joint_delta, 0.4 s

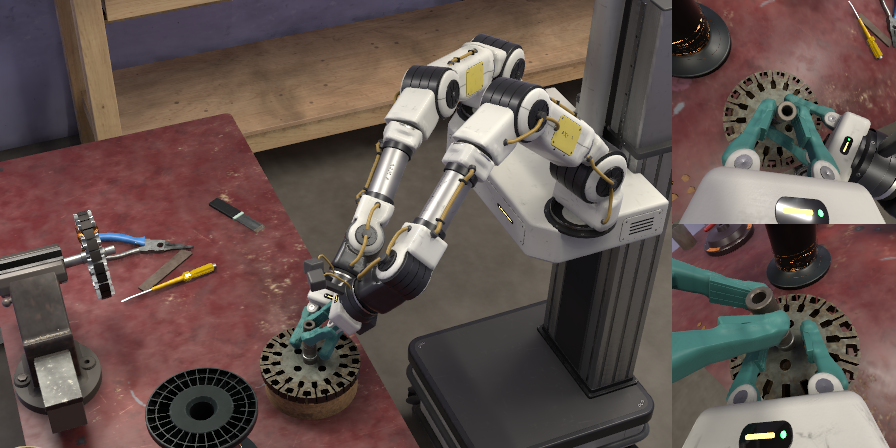R joints -35 66 12 53 -121 6 -68, 614 292 84, 69 57 -44, 64 -77 -1, 36. L joints 11 38 -18 85 -111 -49 -96, 615 303 128, 61 -36 -70, -50 -87 1, 18. Torso joints 518. Camera 1015 1470 1347, -27 -72 -63, -93 36 -1

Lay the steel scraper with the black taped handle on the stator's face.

R550477584559423538513500 L501497500503500499498482
